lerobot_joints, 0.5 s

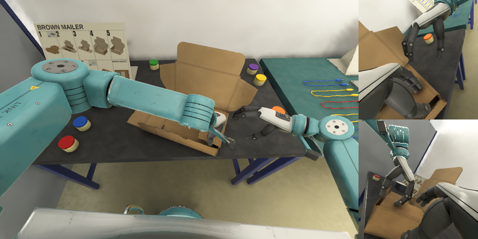R joints 8 36 1 106 101 -66 -48, 424 -200 940, 7 61 -79, 51 66 56, 73, tips 15 3 124, 21 91 126, 4 91 125. L joints 86 8 -99 107 46 -68 82, 389 -100 922, -14 -8 -99, -87 49 8, 36, tips 15 -21 124, 21 -72 125, 4 -73 125. Torso joints 323. Base. Head 4 54. Camera 135 5 1369, 58 4 -81, 7 -100 0
{"right_j1.pos": 8.3, "right_j2.pos": 36.5, "right_j3.pos": 1.0, "right_j4.pos": 106.2, "right_j5.pos": 101.1, "right_j6.pos": -66.4, "right_j7.pos": -48.1, "right_grip.pos": 76, "right_thumb_x.pos": 15.4, "right_thumb_y.pos": 2.8, "right_thumb_z.pos": 124.3, "right_index_x.pos": 21.2, "right_index_y.pos": 91.0, "right_index_z.pos": 125.6, "right_middle_x.pos": 4.2, "right_middle_y.pos": 91.0, "right_middle_z.pos": 125.1, "left_j1.pos": 85.8, "left_j2.pos": 8.3, "left_j3.pos": -99.2, "left_j4.pos": 107.4, "left_j5.pos": 46.3, "left_j6.pos": -67.9, "left_j7.pos": 81.9, "left_grip.pos": 38, "left_thumb_x.pos": 14.6, "left_thumb_y.pos": -21.2, "left_thumb_z.pos": 124.4, "left_index_x.pos": 20.9, "left_index_y.pos": -72.2, "left_index_z.pos": 124.9, "left_middle_x.pos": 3.9, "left_middle_y.pos": -72.6, "left_middle_z.pos": 125.2, "t1.pos": 322.7, "forward.pos": 0.0, "left.pos": 0.0, "turn_left.pos": 0.0, "pan.pos": 3.8, "tilt.pos": 54.2}

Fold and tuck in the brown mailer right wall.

{"right_j1.pos": 18.9, "right_j2.pos": 27.5, "right_j3.pos": -8.4, "right_j4.pos": 93.3, "right_j5.pos": 99.2, "right_j6.pos": -69.7, "right_j7.pos": -71.2, "right_grip.pos": 76, "right_thumb_x.pos": 15.5, "right_thumb_y.pos": 2.9, "right_thumb_z.pos": 124.3, "right_index_x.pos": 21.2, "right_index_y.pos": 91.0, "right_index_z.pos": 125.6, "right_middle_x.pos": 4.0, "right_middle_y.pos": 90.9, "right_middle_z.pos": 124.9, "left_j1.pos": 85.8, "left_j2.pos": 8.3, "left_j3.pos": -99.2, "left_j4.pos": 107.4, "left_j5.pos": 46.3, "left_j6.pos": -67.8, "left_j7.pos": 82.0, "left_grip.pos": 38, "left_thumb_x.pos": 14.8, "left_thumb_y.pos": -21.2, "left_thumb_z.pos": 124.4, "left_index_x.pos": 20.8, "left_index_y.pos": -73.0, "left_index_z.pos": 124.8, "left_middle_x.pos": 3.5, "left_middle_y.pos": -73.1, "left_middle_z.pos": 125.2, "t1.pos": 322.6, "forward.pos": 0.1, "left.pos": 0.1, "turn_left.pos": 0.0, "pan.pos": 3.8, "tilt.pos": 54.2}
